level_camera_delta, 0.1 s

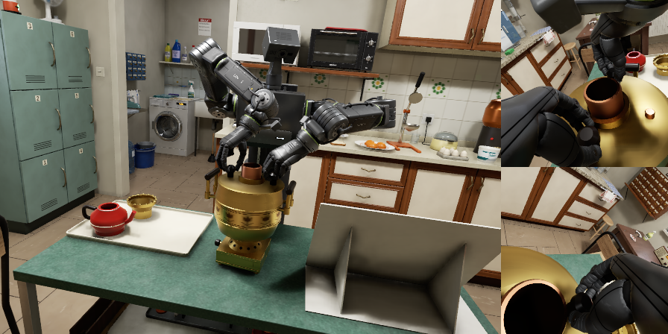R -31 254 831, 0 100 0, -88 0 -47, 20, tips 12 24 103, 19 56 104, 5 58 105, -8 34 48, -18 34 43. L 85 254 797, -17 93 33, 88 0 47, 20, tips 12 -22 104, 20 -54 105, 5 -56 105, -9 -36 47, -18 -36 43. Base. Camera 532, 2 29 96, 100 -8 0

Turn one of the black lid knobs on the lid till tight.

R500499501500499500485t501504499i500498499m500497499r500500499l500500500 L500500500500500500485t502488497i499507498m500506498r500500500l500500500 B500500500
